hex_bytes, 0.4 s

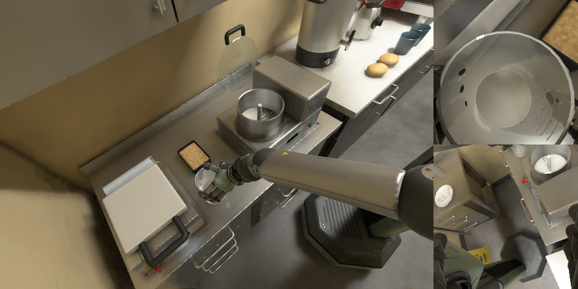R 487 165 631, -50 73 -46, -34 32 88, 126, tips 0 -75 145, 23 74 147, 0 74 147, -23 74 147. L -109 676 313, -61 77 19, 31 1 95, 90, tips 0 54 144, 23 -50 147, 0 -54 147, -23 -52 147. Camera 781, -11 81 58, 99 13 0

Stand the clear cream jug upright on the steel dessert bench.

8008008008008008000008008008008008008008008008008008008007FE80180D8008008004618009D78338006DC80D8006E48098006DA80D
